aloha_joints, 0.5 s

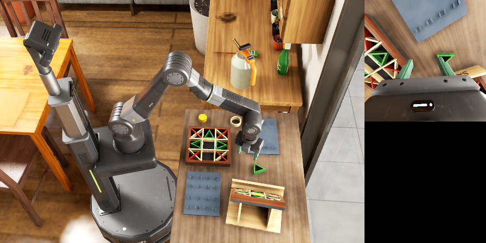R joints 19 45 73 0 62 -69, 574 -245 889, 0 0 -100, 77 -64 0, 66. Torso joints 405. Base. Camera 206 -1106 2343, 7 60 -79, 98 -18 -6
[0.330, 0.785, 1.270, 0.001, 1.085, -1.203, 0.60, 0.405, 0.000, 0.000, 0.000]

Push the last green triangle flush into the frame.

[0.385, 0.911, 1.060, -0.001, 1.169, -1.590, 0.60, 0.405, 0.000, 0.000, 0.000]
